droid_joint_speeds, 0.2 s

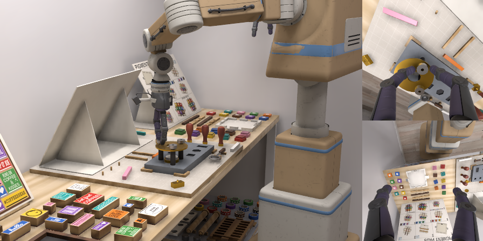R joints 132 30 -93 124 -84 40 96, 287 -195 401, 0 0 -100, 0 100 0, 126, tips 0 -74 146, 0 74 147. L joints 86 64 -109 103 -67 -7 -92, 326 427 107, 0 0 -100, 77 -64 0, 29, tips 0 23 146, 0 -23 147. Torso joints 599. Base. Camera -598 1701 540, 54 -81 -23, -83 -56 1

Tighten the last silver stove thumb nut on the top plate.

[0.00, 0.00, 0.00, 0.00, 0.00, 0.00, 0.00, 0.00, 0.000, 0.000, 0.000, 0.000, 0.000, 0.000, -0.19, 0.03, 0.28, 0.00, -0.12, -0.07, 2.17, 0.77, 0.000, 0.000, 0.000, 0.000, 0.000, 0.000, 0.000, 0.000, 0.000, 0.00]
